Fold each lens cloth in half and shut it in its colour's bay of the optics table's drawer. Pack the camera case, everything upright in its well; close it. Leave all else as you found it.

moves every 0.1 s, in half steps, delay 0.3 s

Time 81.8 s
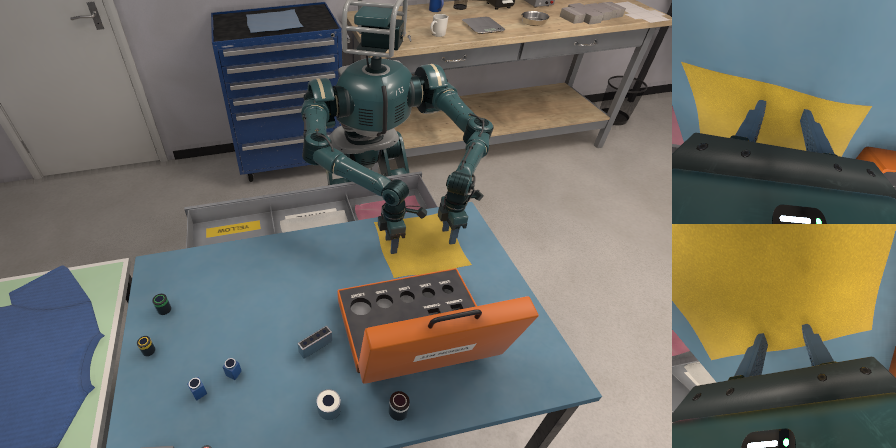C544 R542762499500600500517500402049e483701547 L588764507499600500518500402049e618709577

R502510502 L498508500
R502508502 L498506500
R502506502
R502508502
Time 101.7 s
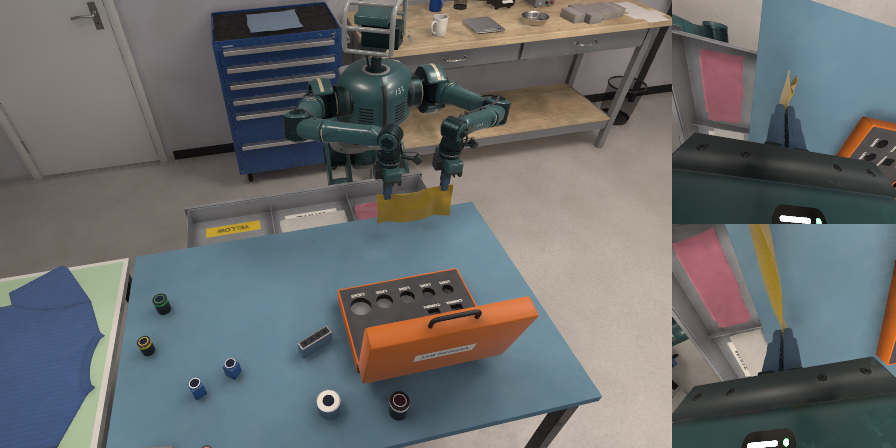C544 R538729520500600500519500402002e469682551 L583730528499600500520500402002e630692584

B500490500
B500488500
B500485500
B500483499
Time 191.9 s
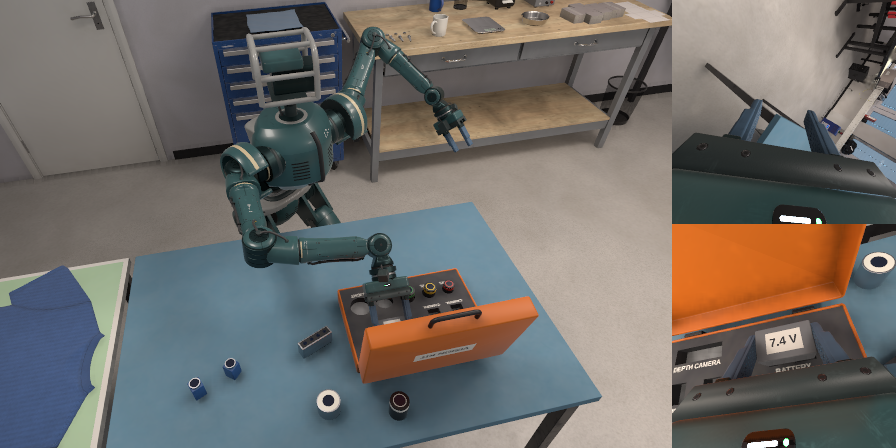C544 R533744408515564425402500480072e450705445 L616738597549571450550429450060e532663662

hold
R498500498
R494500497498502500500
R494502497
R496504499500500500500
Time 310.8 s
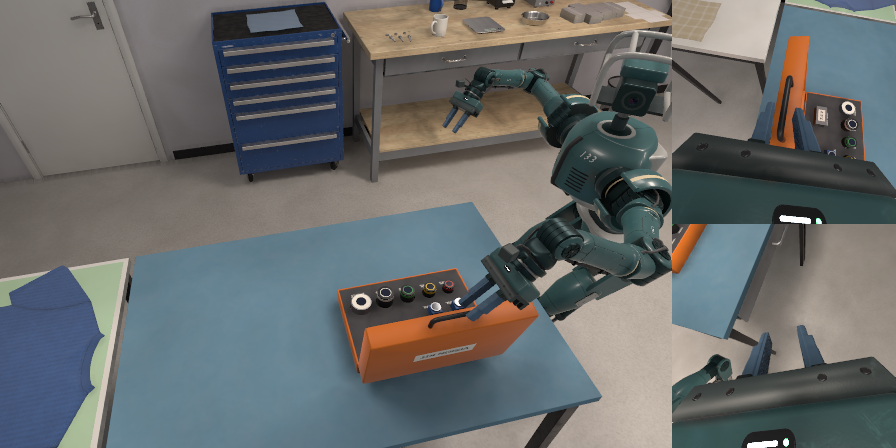C544 R601723609444571457439500579036e694708668 L560688380430569479480510597026e662686410

L500502500500500500503
hold
L500500498500500500496
hold
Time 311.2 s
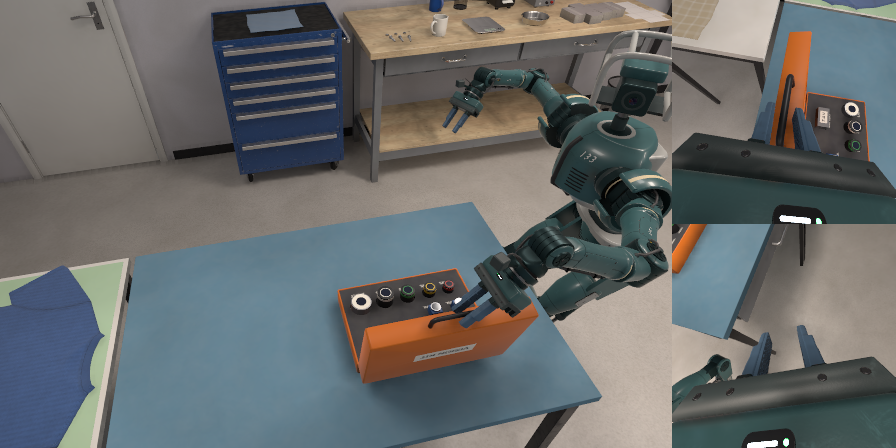C544 R601723609444571457439500579036e694708668 L558691380430568479480510597026e661687410

hold
hold
L500500502500500500492
hold
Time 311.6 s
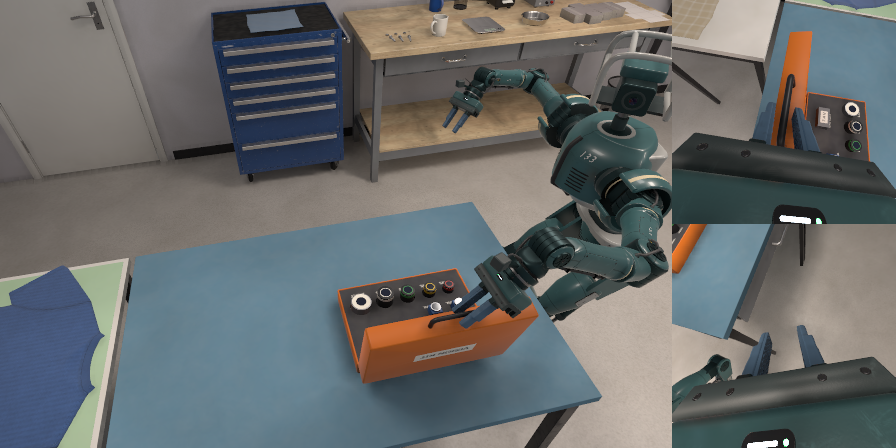C544 R601723609444571457439500579036e694708668 L558691380430568479480510597024e661687410

L500500500500498500496
hold
hold
hold
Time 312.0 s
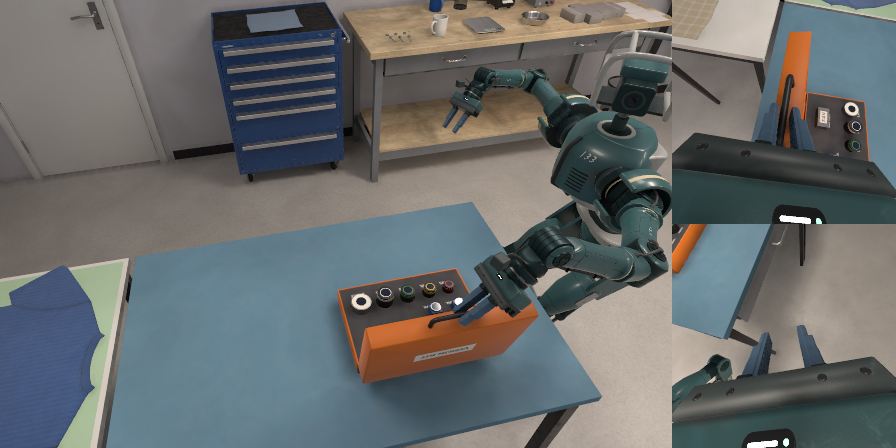C544 R601723609444571457439500579036e694708668 L558691380430568478480510597013e661687410

L499498506498502500500
L496496513496502499500
L494494523496500499500
L492492535494500499500
L490490549492500499500
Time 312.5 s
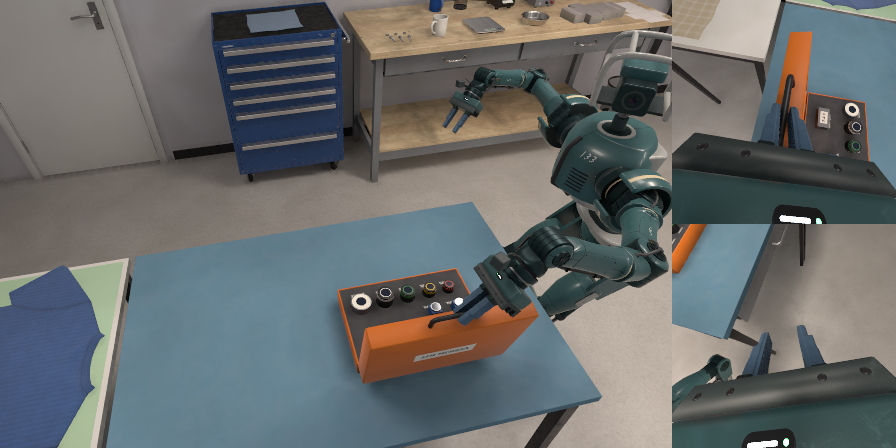C544 R601723608444571457439500579036e694708668 L558691380430568478480511597013e661687410

L486492558490500498500
L482492568489500496500
L481494574487500496500
L481500578486500498500e485486514
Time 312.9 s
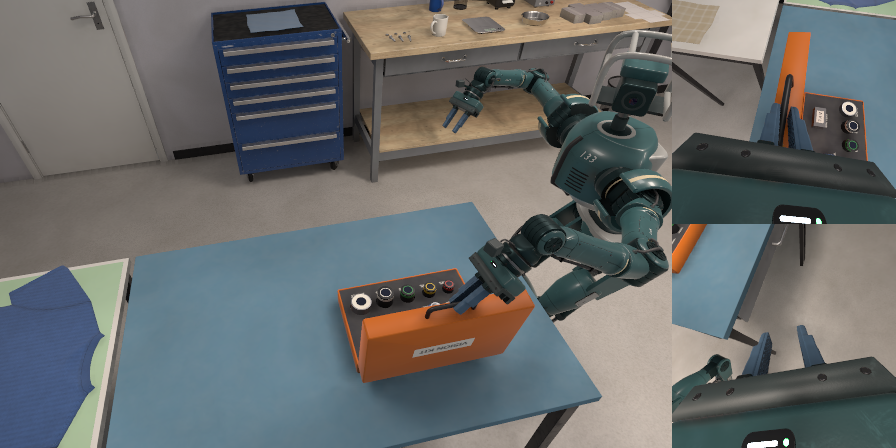C544 R601723608444571457439500579036e694708668 L557689388431568474480516597013e661686411

L483506578486500498500
L483512578484500497500
L482516580485500495500
L485522579487500496500
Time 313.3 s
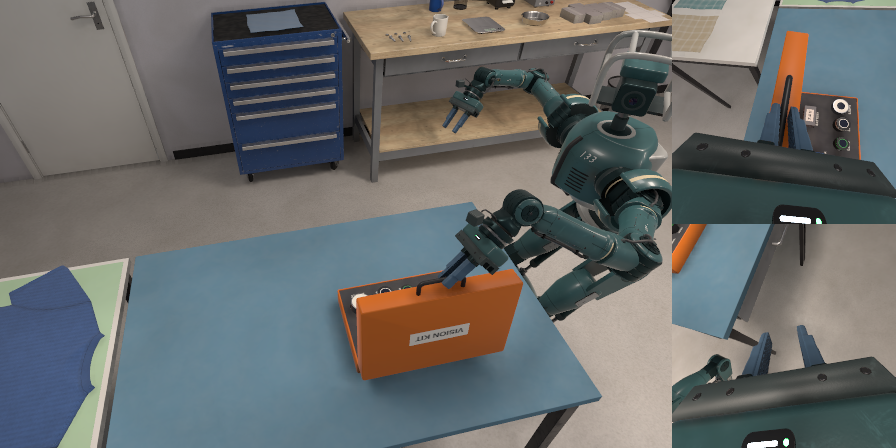C544 R601723609444571457439500579036e694708668 L553688402432567468480525595013e658684413

L487526577486500498500
L487532575486500498500
L487536573485500495500
L486542571485500495500
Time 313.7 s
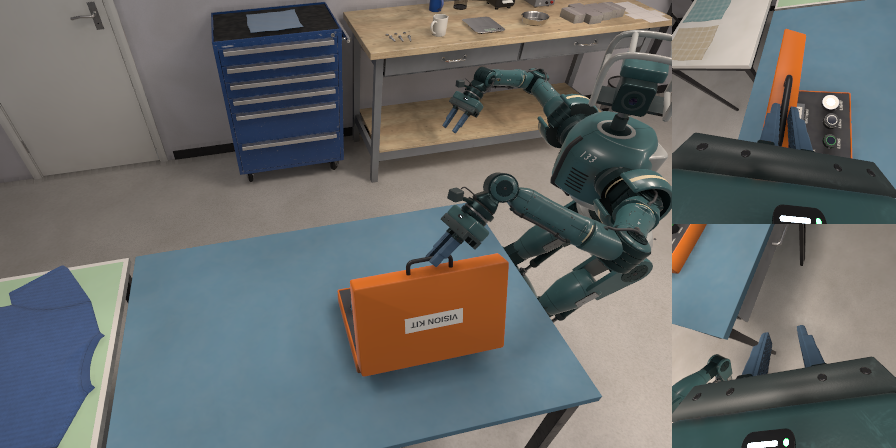C544 R601723609444571457439500579036e694708668 L550692421434564460481537591012e652683419

L484548568486500498500
L485550562486500498500
L488550557487500496500
L489556555485500495500e470506535
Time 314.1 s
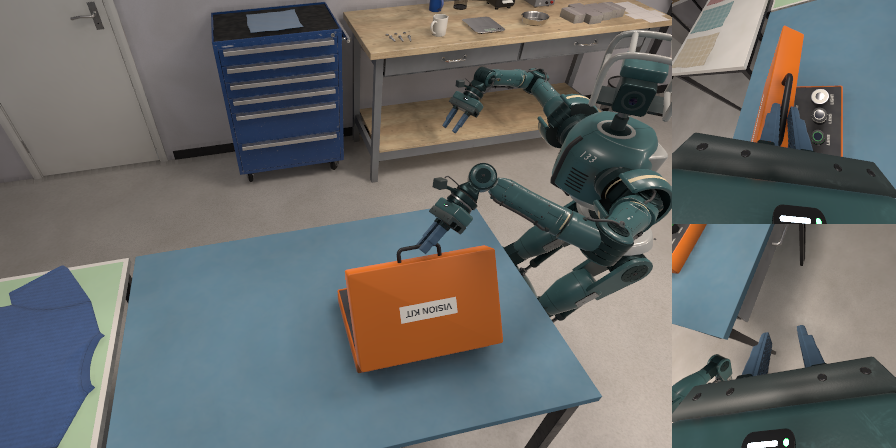C544 R601723609444571457439500579036e694708668 L547700436436560453482548586012e645684425

L489562553484500497500
L488564547486500498500
L491564541488500498500
L492564537486500498500
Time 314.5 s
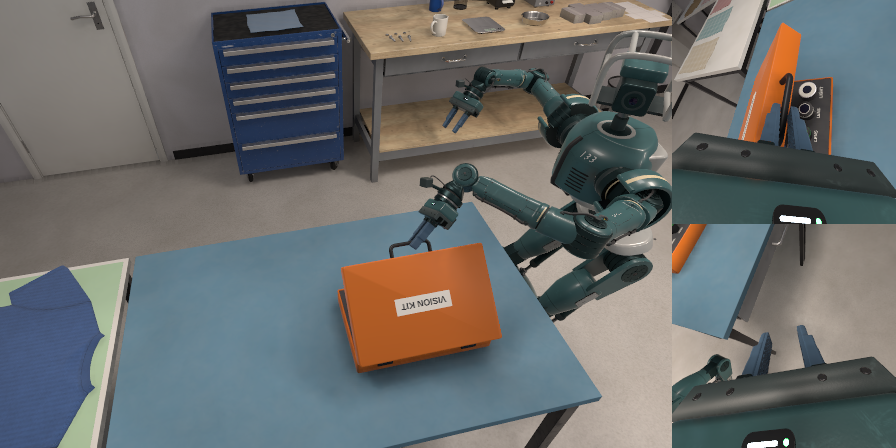C544 R601723609444571457439500579036e694708668 L544712448437556446483557580012e638686433

L494564534487500496500
L495560528489500496500
L496556524490502498500
L495552519490502498500
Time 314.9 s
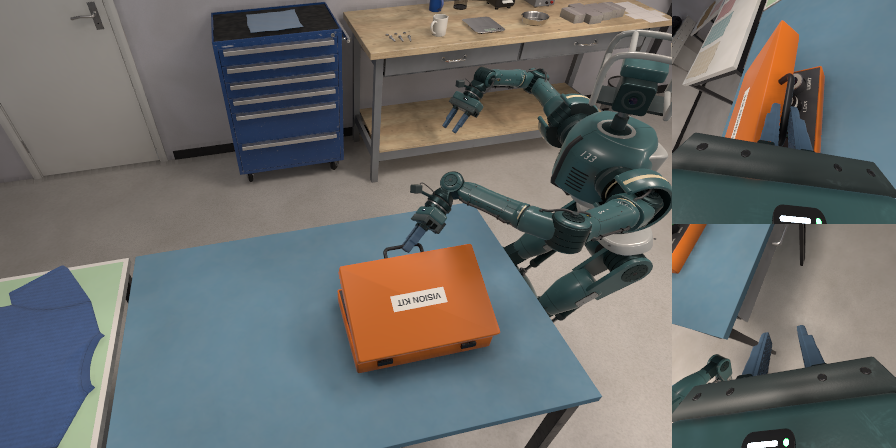C544 R601723608444571457439500579036e694708668 L542726457438552441484566574012e632691440

L495548517490500498500
L496544511492500499500
L499540508494500499500
L499530504494500499500
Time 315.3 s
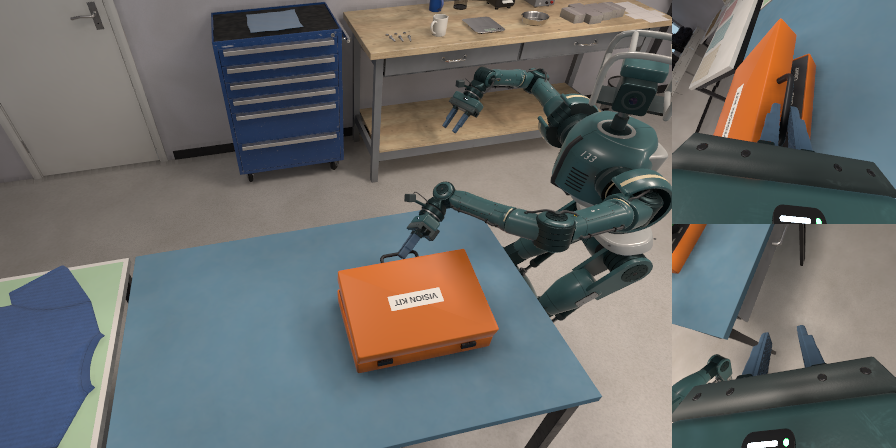C544 R601723608444571457439500579036e694708668 L541738462439548437486571569012e628697446

L502526502
L500518500498500500500
L500512500498500500500
L500506500
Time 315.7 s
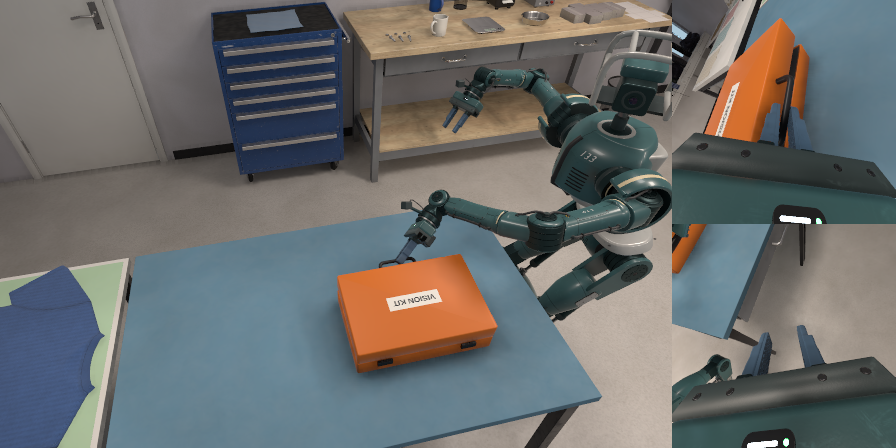C544 R601723609444571457439500579036e694708668 L541745463439546435486574565013e627700449

hold
hold
hold
L500502498
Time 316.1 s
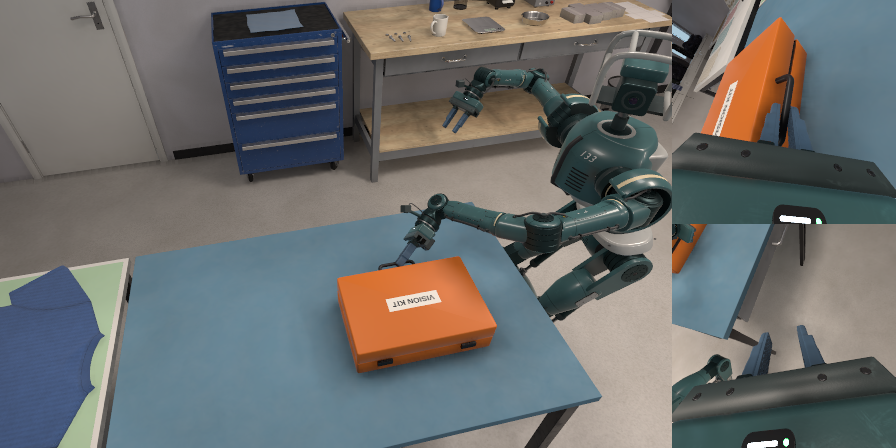C544 R601723609444571457439500579036e694708668 L541748464439545434486575564013e627702449

L500504500498500500500
L500506500
L500506500
L500504498498500500500
L500504498
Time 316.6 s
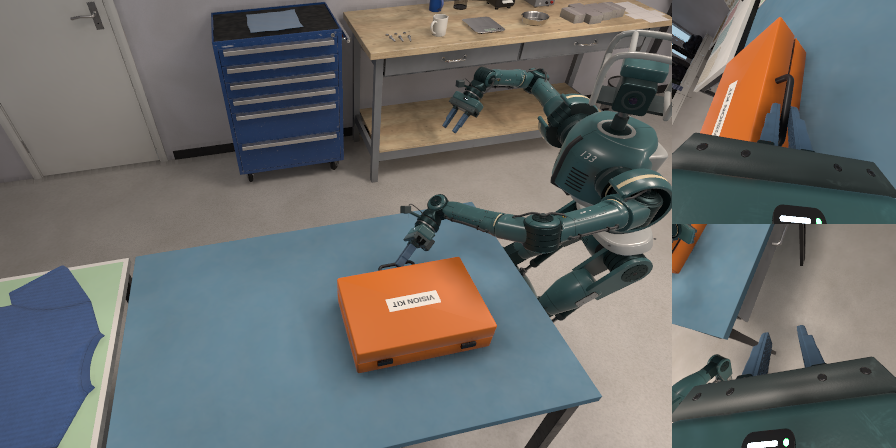C544 R601723609444571457439500579036e694708668 L541749464439545434487576564013e626702450

hold
hold
hold
hold
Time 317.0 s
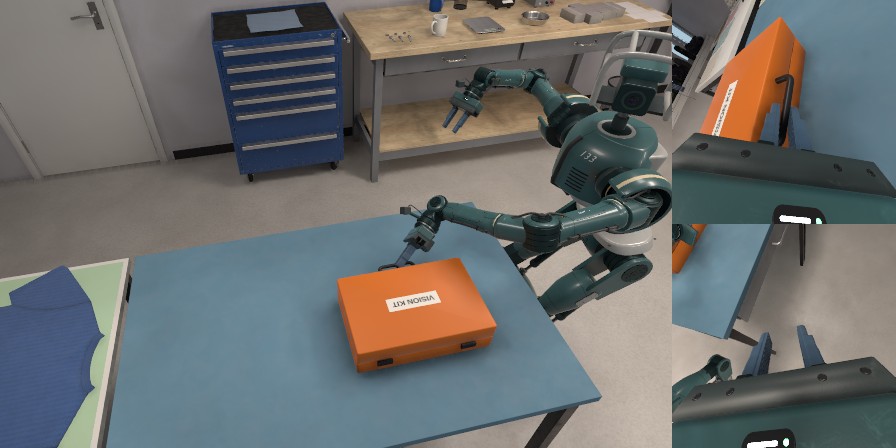C544 R601723609444571457439500579036e694708668 L541750464439544434487576563013e626703450

hold
hold
hold
hold
L500500498500500500505
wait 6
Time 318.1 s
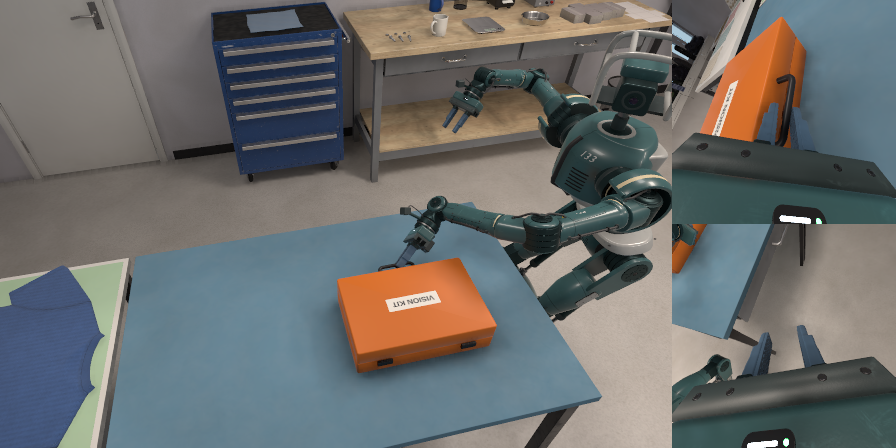C544 R601723608444571457439500579036e694708668 L541750463439544434487576563018e626703450

L509494510500500498504
L519486519500500498510
L529478531500500500500
L534472538500500502511
L536464541
L534458536500500500514e498468510
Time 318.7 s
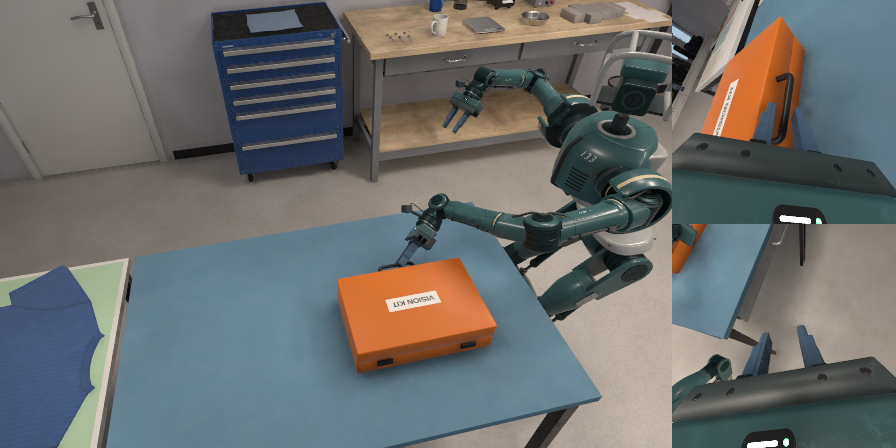C544 R601723609444571457439500579036e694708668 L544748466440545434487576563028e627701450

L529458529e502458511
L525462522504498501506e503458509
L524470514514496502500e507470493
L525474508525494506504
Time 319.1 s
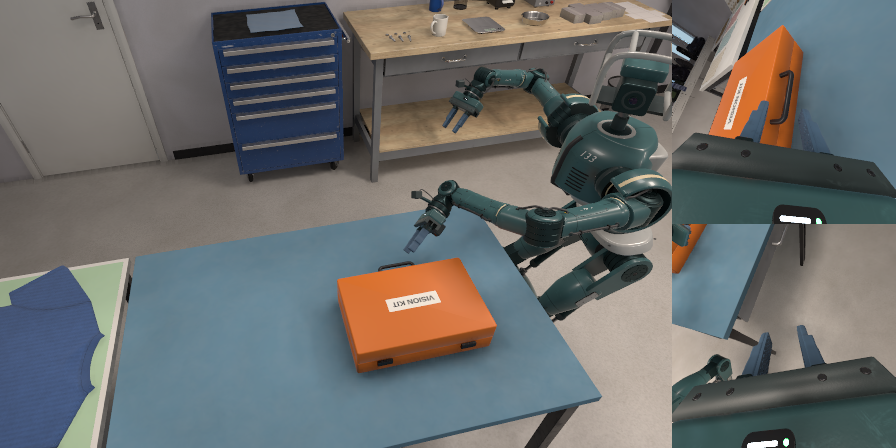C544 R601723608444571457439500579036e694708668 L551740474439544434487576563051e627694451

L524482502531492507500
L522480502531492507503
L522482502531494507500
L520484503531494507504
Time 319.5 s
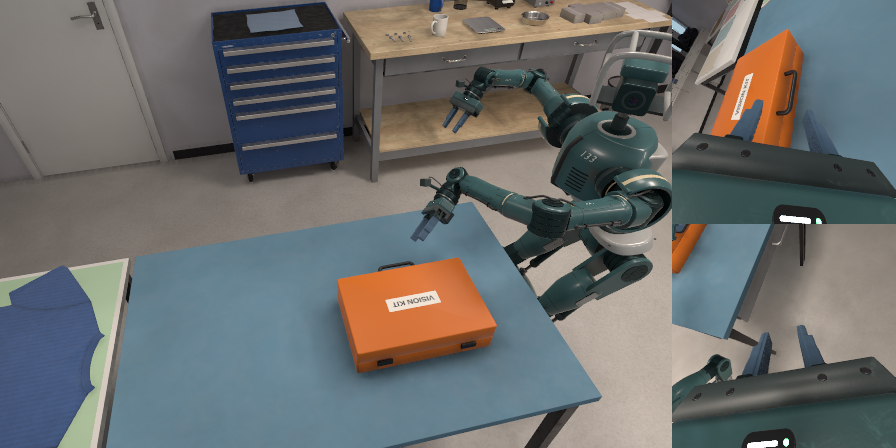C544 R601723609444571457439500579036e694708668 L556734477440549437484570570057e628690449

L520484503531492507500
L522484504531492509503
L524482502529494509500
L524482500529494507503
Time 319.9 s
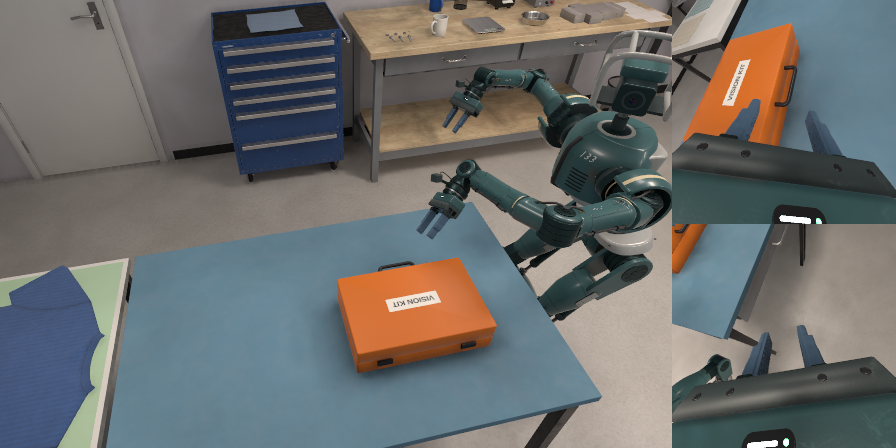C544 R601723608444571457439500579036e694708668 L561730478439560448475548584064e632690440

L522484502531494507500
L520486501531494507504
L518484501529494507500
L516482501527494507500
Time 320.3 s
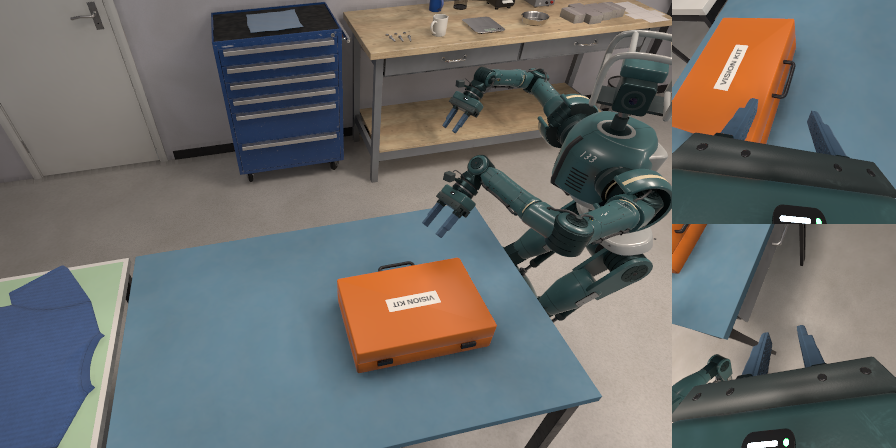C544 R601723609444571457439500579036e694708668 L566726479438567460469526591070e636690433

L512488502521494506500
L506492501513496504500
hold
hold
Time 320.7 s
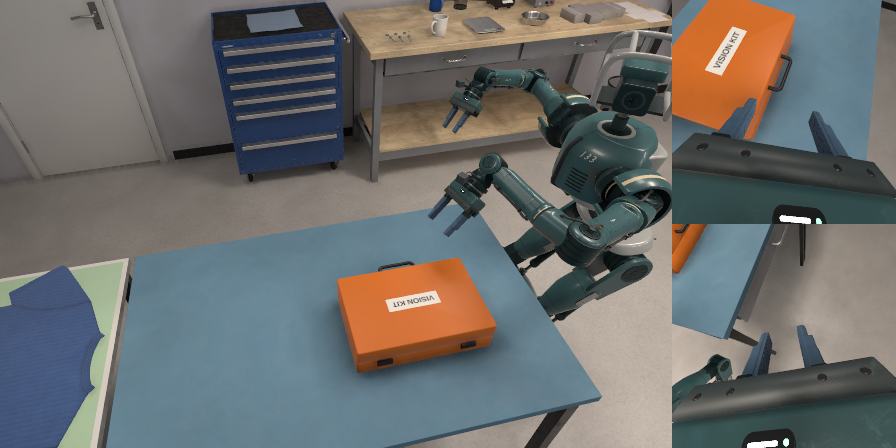C544 R601723609444571457439500579036e694708668 L570722479435571472464504593074e640692428

hold
hold
hold
hold
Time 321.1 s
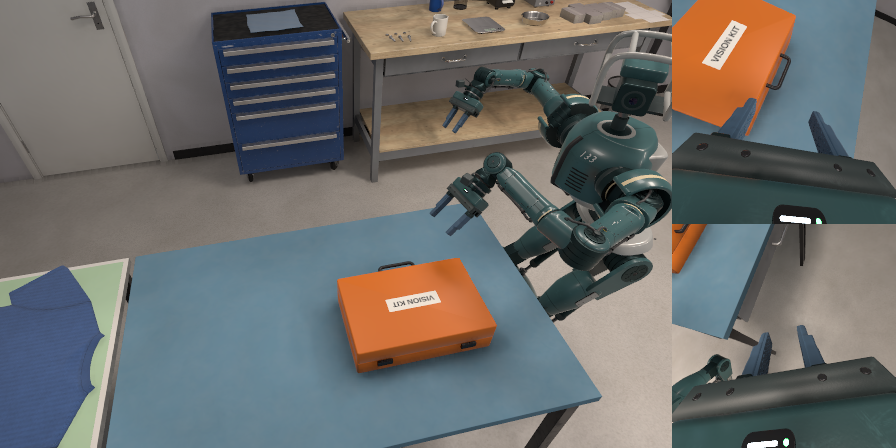C544 R601723609444571457439500579036e694708668 L570722479435571474463500593074e640692427

hold
hold
hold
hold
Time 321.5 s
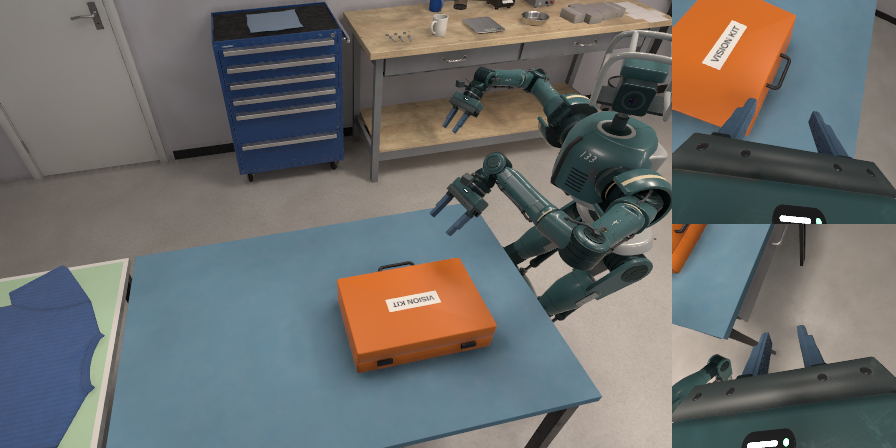C544 R601723609444571457439500579036e694708668 L570722479435571474463500593074e640692427

hold
hold
hold
hold
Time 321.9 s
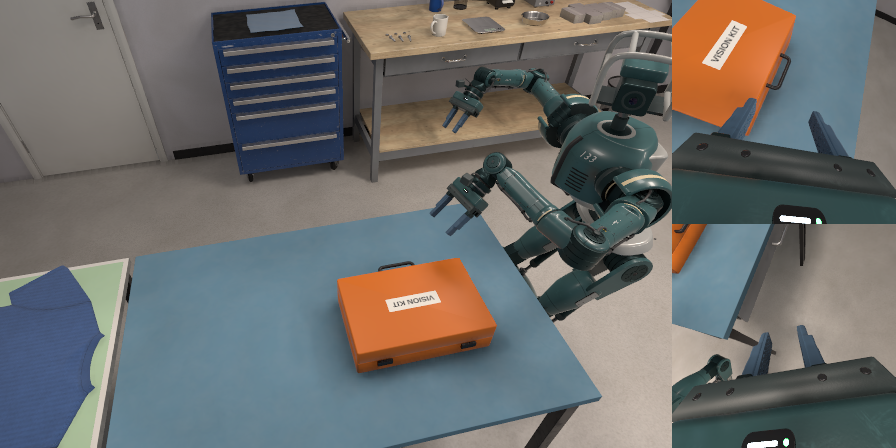C544 R601723609444571457439500579036e694708668 L570722479435571474463500593074e640692427

done
